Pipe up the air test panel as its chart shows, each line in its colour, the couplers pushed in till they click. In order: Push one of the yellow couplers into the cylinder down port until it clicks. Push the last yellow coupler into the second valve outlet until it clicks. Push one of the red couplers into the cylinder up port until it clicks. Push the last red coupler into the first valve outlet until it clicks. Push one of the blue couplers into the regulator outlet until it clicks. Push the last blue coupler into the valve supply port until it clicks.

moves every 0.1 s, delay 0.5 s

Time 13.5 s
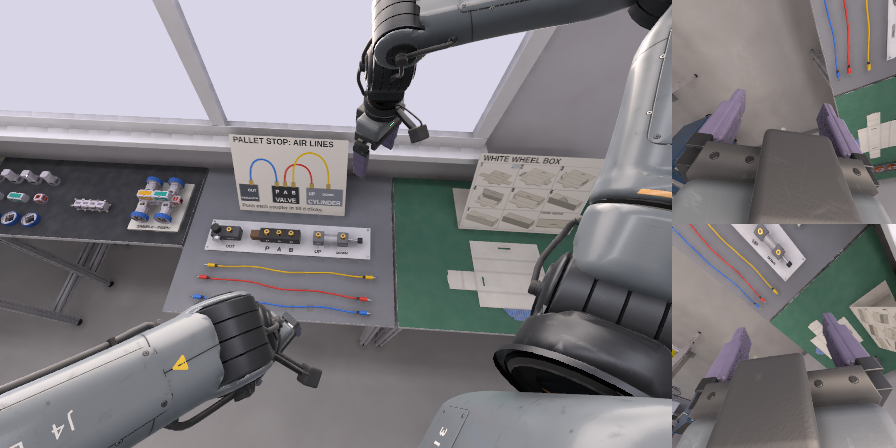C562 R525626360500600500562500579094e590528336 L476649263500600500562500578094e440526224 E449562

B548530421
B546529424
B544528427
B542528430
B539526434
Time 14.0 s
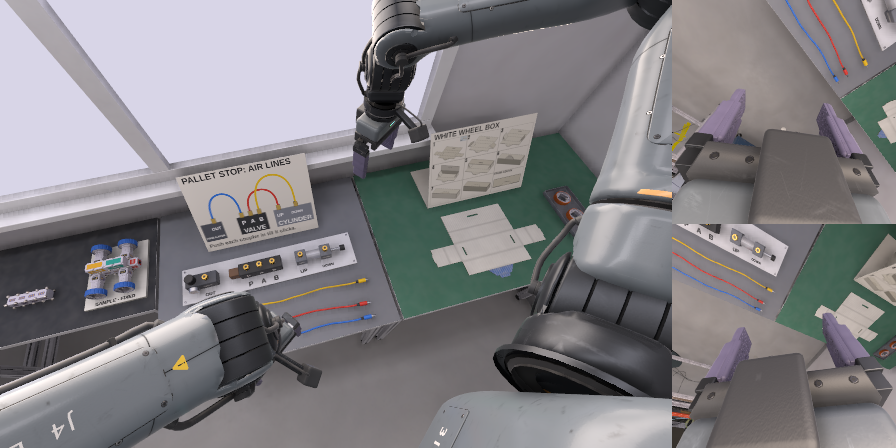C562 R525626360500600500562500579094e590528335 L476649263500600500562500578094e438526227 E449562

B537524438
B534522443
B531521448
B527519454
B523516460
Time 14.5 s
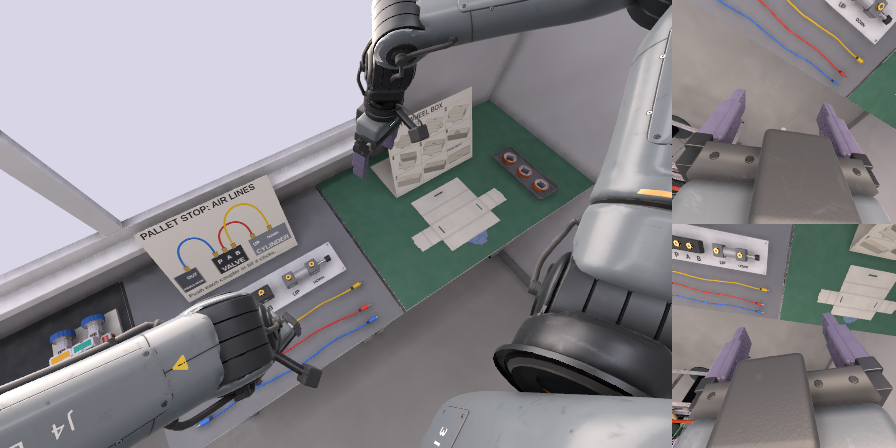C562 R525626360500600500562500579094e590528335 L476649263500600500562500578094e438526226 E449562

B520514466
B516512473
B512509479
B508506486
B504503493
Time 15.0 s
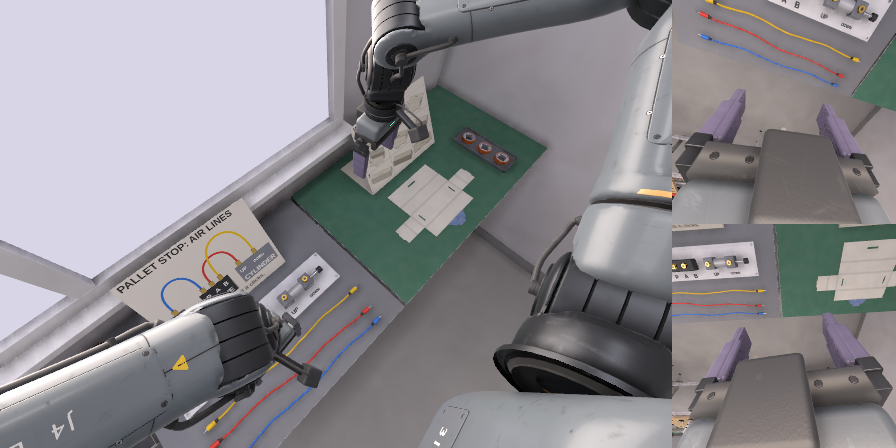C562 R525626360500600500562500579094e590528336 L476649263500600500562500578094e440526224 E449562

hold
hold
hold
hold
E508501
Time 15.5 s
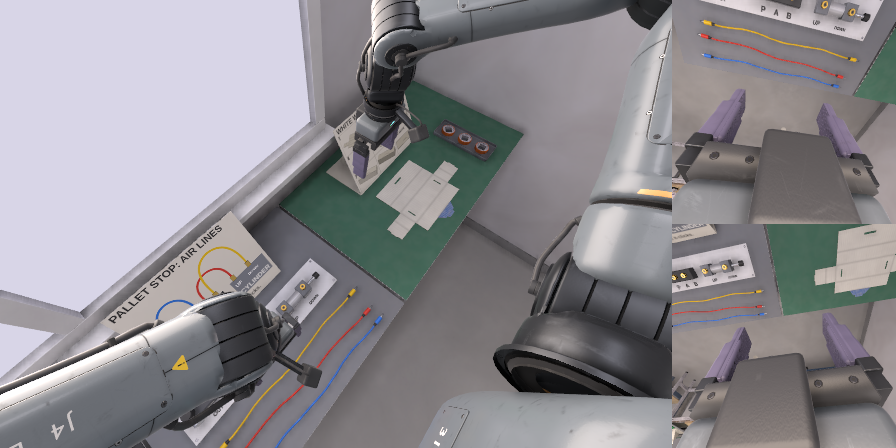C562 R525626360500600500562500579094e590528336 L476649263500600500562500578094e440526224 E449562

E530504
E562509
E595513
E620517
E631518
E626518
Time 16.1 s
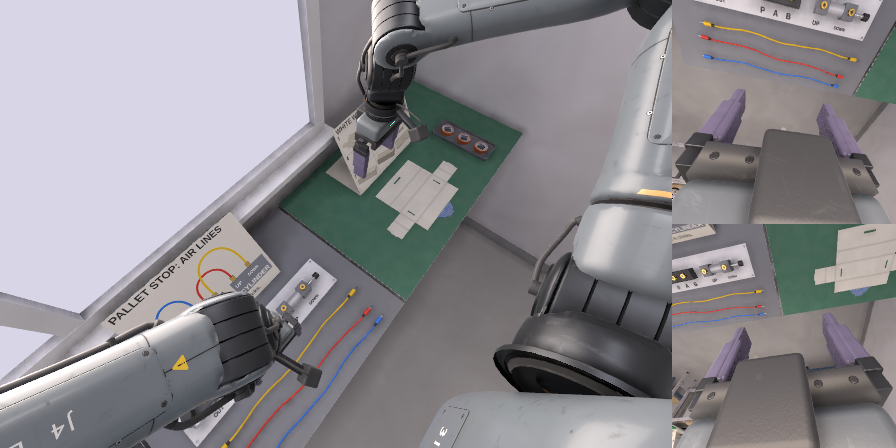C562 R527626359500600500563500577094e591528335 L477649264500600500564500577094e440526225 E450562

E605515
E573510
hold
hold
hold
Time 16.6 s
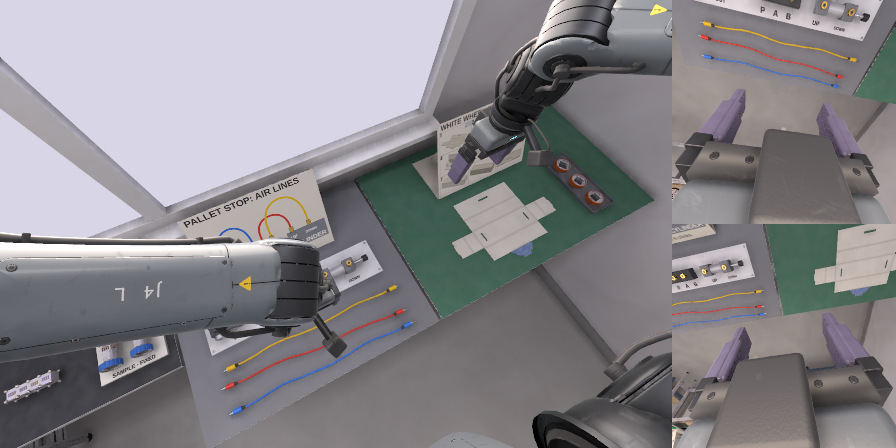C566 R590624330500600500595500532094e631527275 L496648275500600500595500532094e445525262 E482566

hold
hold
hold
hold
R500504496501498500460 L499503501500495498460
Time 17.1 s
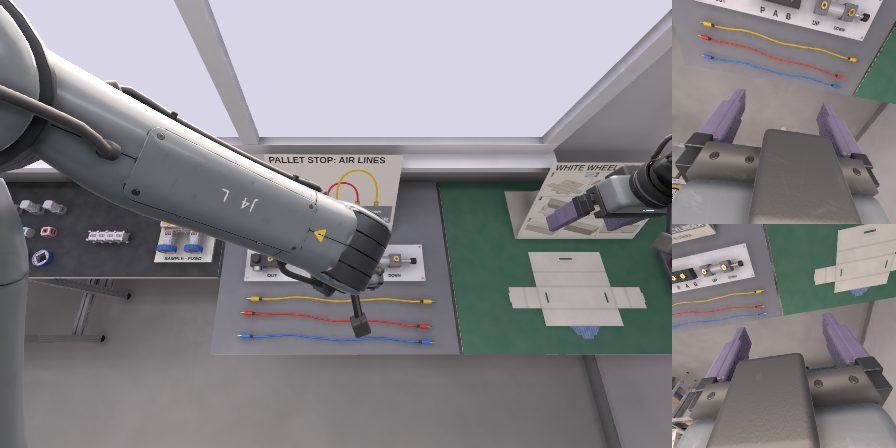C569 R615624299500600500600500501094e637526234 L509647277500600500600500501094e456524280 E500569

R501510491502496500460 L497507501501489496460
R502519483503492499460 L494513502502481493460
R504525478505489498460 L492518504502473490500
R503531476505488498469 L490520505502468488500
R502533476504487498500 L491520505502467488466
R501534478503486497500 L491520505502467488500
R500535479503486496500 L492519505502466487500e471533508
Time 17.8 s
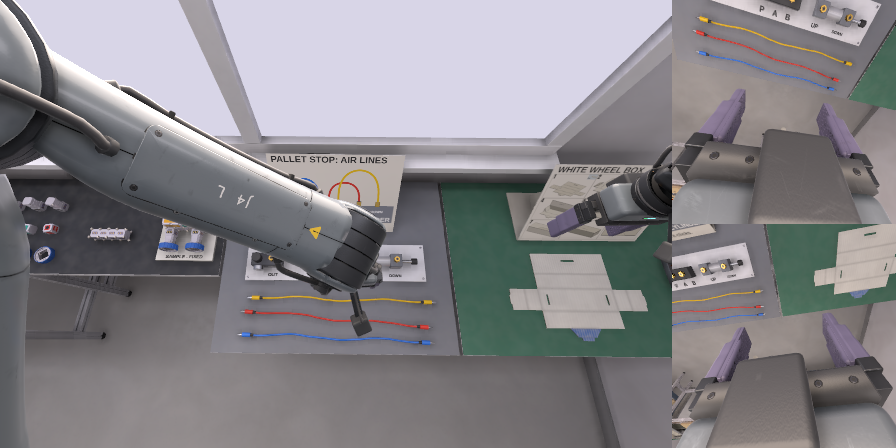C569 R615626297500600502600500504092e639528231 L509649277503600501600497508094e454526281 E500569

R500536480502486495500 L492517506502466487500e468538507
R500537481501486495500 L492517506502466488500e470545505
R500537483501487494500 L491517506503466489500e475546502
R499538484501487494500 L490518506504466489500
R498538485500486494500 L488518506504466489500
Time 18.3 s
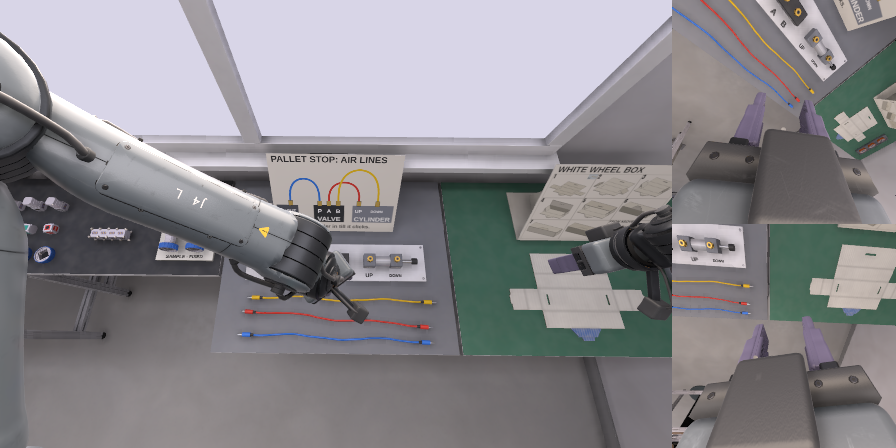C569 R617644284503599511595494529046e648545218 L504660280522597513571475565046e435543288 E500569

R498537487500487494500 L486520506504466489500
R497538488499487494500 L484522506504466490500
R497537491499488494500 L481524505504466490500
R496538492499488494500 L478527505504466490500
R494538493499488493500 L475529505504465491500
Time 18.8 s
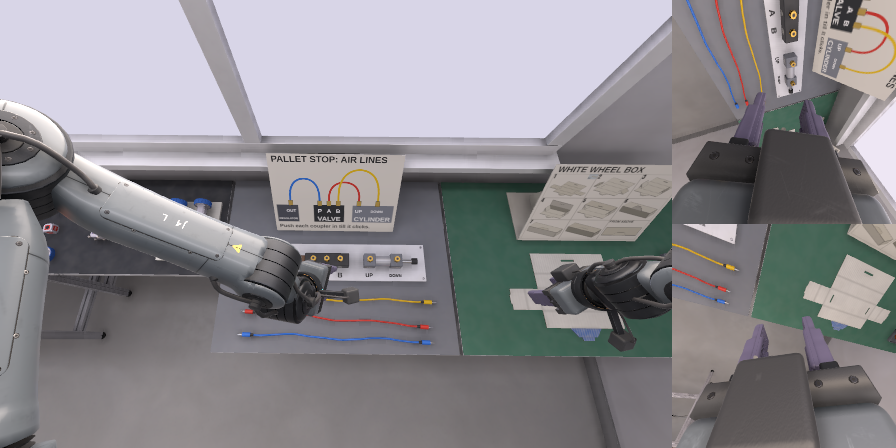C569 R616665274510598514583484553046e650558216 L499670283527589535510461591046e424565289 E500569

R492539495498488492500 L472531504504465492500
R491540497497488492500 L470533503504465492500
R489540500496488492500 L467535503504465493500
R488538503495489492500 L466537502504465493500
R485537506495490491500 L465538501504465493500
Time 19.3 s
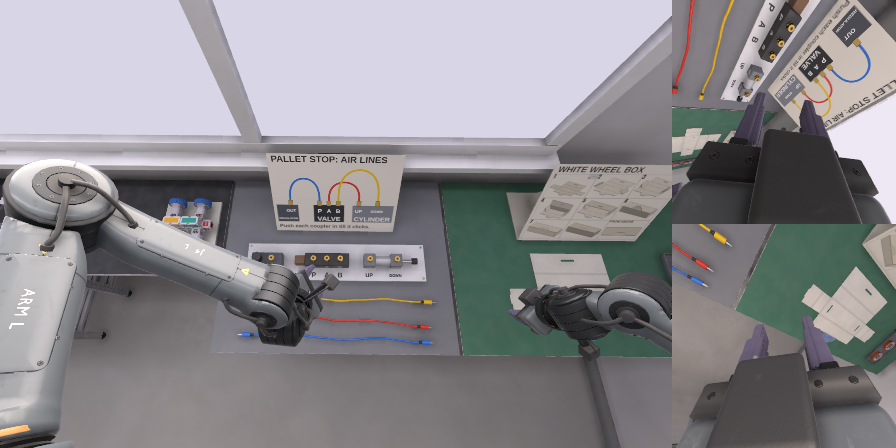C569 R615686269517597516566477571046e648587208 L488683286514582556446459574046e419590284 E500569

R484535509494490491500 L465537501504465493500
R482532511493491491500 L465536500505465494500
R480529512493492490500 L466535500505465494500
R478527512492493490500 L469533498505465494500
R478524512492493491500 L471531498505465494500
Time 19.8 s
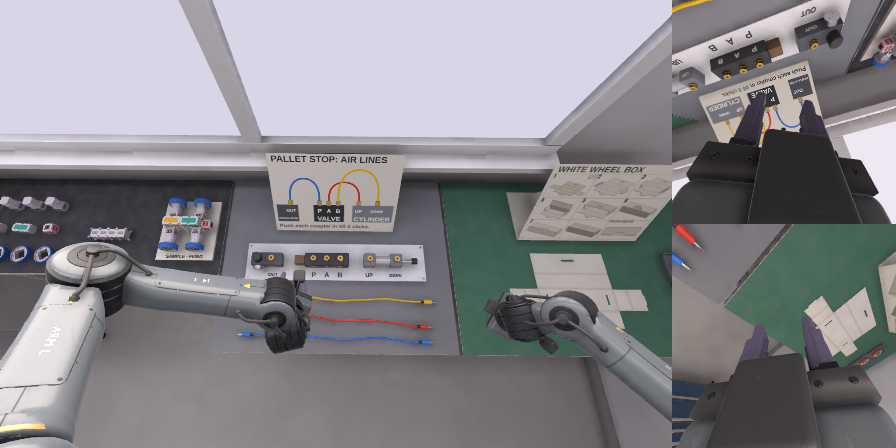C569 R609707269529595514545474586046e636612207 L471702288485578561408467519046e410616266 E500569

R478521510492492491500 L475529497505466494500
R478520508492492490500 L478526497506466495500
R478519507492492491500 L480523495507465496500
R479517506492492491500 L482521495507465496500
R480516504492492492500 L485518495507467497500
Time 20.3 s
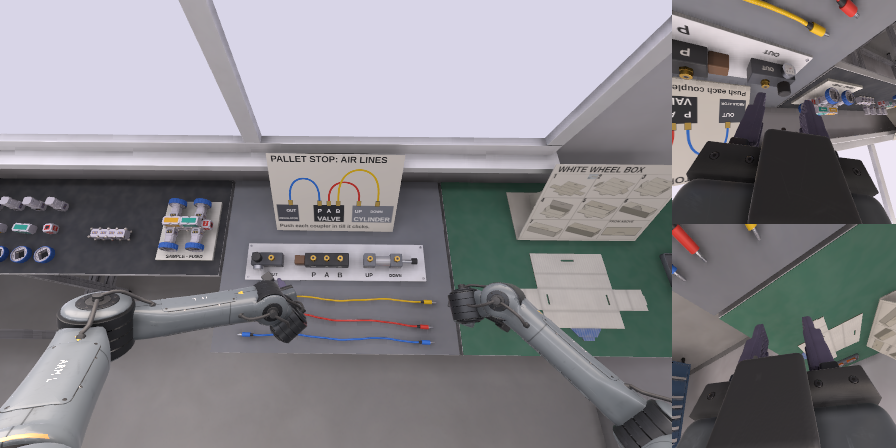C569 R599723274542590507528480594046e622628216 L454720288458576549411477460046e408627253 E500569

R481515503493492493500 L487514495507470498500
R487511502495494495500 L492510496505477499500
R492506501497497496500 L496507497503485499500
R497502500498498498500 L499503499502493500500
R498501500
